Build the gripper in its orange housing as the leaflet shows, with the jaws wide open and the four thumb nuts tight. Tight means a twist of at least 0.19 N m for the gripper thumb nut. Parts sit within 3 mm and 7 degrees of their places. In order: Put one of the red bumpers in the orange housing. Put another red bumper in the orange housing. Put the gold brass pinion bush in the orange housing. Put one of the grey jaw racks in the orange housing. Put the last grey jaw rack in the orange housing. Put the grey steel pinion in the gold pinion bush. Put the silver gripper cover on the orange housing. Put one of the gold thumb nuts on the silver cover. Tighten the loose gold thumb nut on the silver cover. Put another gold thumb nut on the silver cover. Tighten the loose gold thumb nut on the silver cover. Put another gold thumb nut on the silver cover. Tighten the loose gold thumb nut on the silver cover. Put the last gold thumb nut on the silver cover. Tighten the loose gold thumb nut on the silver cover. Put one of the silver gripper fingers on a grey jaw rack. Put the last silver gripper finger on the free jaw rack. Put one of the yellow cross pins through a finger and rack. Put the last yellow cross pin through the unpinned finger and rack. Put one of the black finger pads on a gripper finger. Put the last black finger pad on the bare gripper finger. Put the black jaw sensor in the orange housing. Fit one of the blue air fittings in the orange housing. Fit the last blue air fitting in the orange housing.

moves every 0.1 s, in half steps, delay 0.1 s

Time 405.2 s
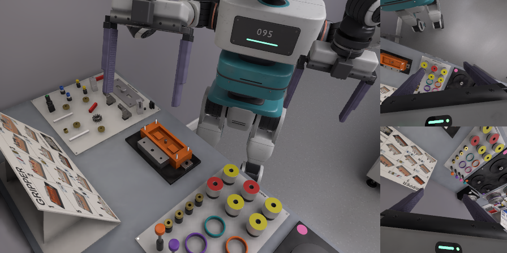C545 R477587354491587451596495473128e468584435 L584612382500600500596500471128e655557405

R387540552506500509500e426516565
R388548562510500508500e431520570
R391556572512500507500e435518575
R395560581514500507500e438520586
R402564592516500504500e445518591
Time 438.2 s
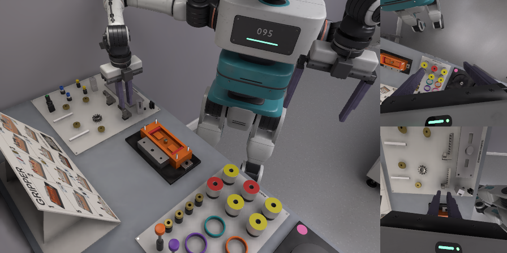C545 R450670444500600500576500565020e437599518 L584612382500600500596500471128e655556405

R493516506500494500500
R497508503
hold
hold
hold
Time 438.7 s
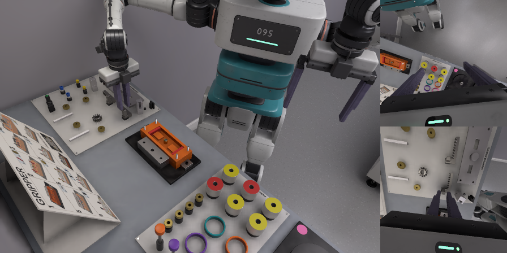C545 R448674446500600500572500569020e438599520 L584612382500600500596500471128e655556405

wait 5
R500516500
R500530500500498500500
R498536501
R498534501
R500524500
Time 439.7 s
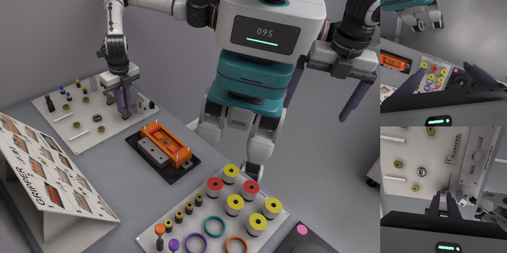C545 R448679446500600500572500570020e438599519 L584612382500600500596500471128e655556405

R499512498
R500504500
R500502500
R500500500500500500480
R500500500
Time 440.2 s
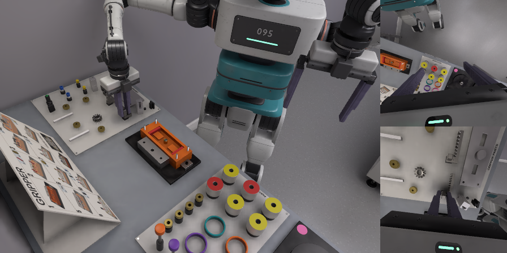C545 R448683446500600500572500570020e437600519 L584612382500600500596500471128e655556405

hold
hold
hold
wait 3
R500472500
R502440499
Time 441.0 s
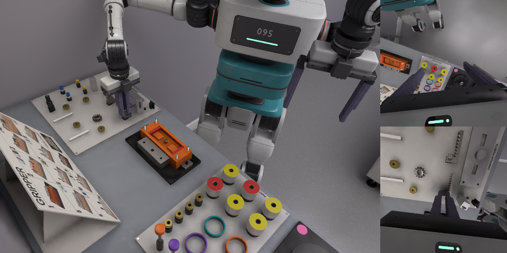C545 R448683446500600500572500570012e437600519 L584612382500600500596500471128e655556405

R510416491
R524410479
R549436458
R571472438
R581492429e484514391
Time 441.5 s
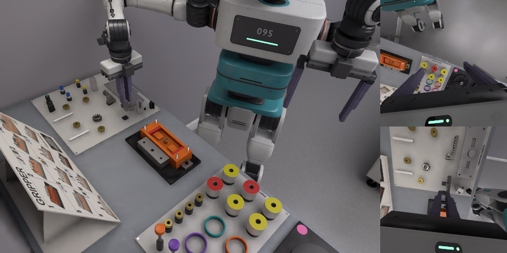C545 R454664441500600499572500570013e436600514 L584612382500600500596500471128e655556405

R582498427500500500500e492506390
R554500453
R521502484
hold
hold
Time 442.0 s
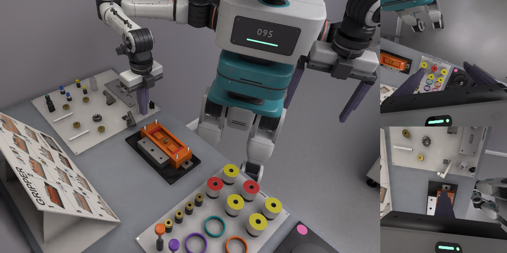C545 R469663427499600500572500570000e434602493 L584612382500600500596500471128e655556405

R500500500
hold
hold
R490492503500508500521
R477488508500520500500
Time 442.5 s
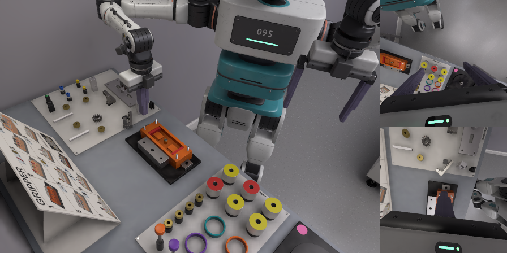C545 R469663427500600500572500570000e434602493 L584612382500600500596500471128e655556405

R458506515500536500500
R443528519500548500500
R435540521500554500500
R437540521500554500500
R454536514500538500500
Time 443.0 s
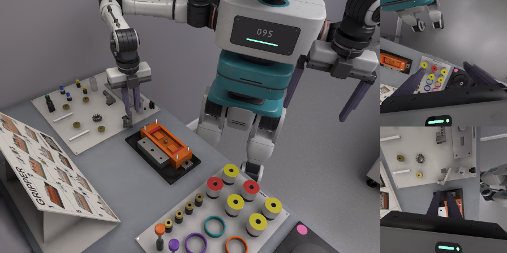C545 R457667431500600500591500541021e435602503 L584612382500600500596500471128e655556405

R475530508500520500500
R489520505500510500500
R494512502501506502500
R496506501
R498502501500500500500
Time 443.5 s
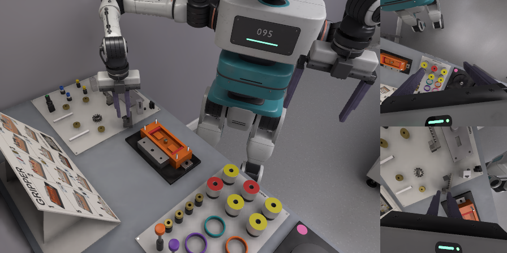C545 R450674434500600500598500520021e435602507 L584612382500600500596500471128e655556405

R500500500
hold
hold
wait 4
R502516499500502500500
R502532501
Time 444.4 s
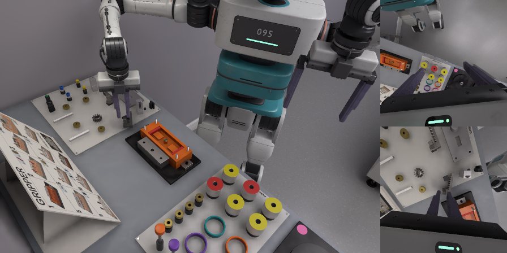C545 R450674434500600500598500520021e435602507 L584612382500600500596500471128e655556405

R502536501
R500532500
R500524500
R500514500
hold
